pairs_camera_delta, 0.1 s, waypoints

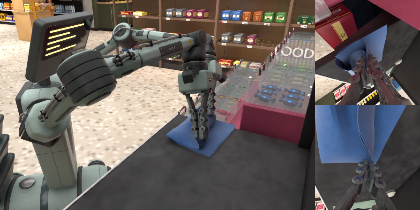R 113 74 698, 8 100 -1, 82 -7 -57, 2. L 158 19 818, -5 93 -35, 78 -18 -60, 3. Camera 1350, -1 -91 -41

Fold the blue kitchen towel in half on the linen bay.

R: position x=-2 y=-11 z=-5 rotation rx=-0.3 ry=+0.2 rz=-0.2 grip=-2 | L: position x=+12 y=-13 z=-15 rotation rx=+1.2 ry=-0.1 rz=-2.2 grip=-3
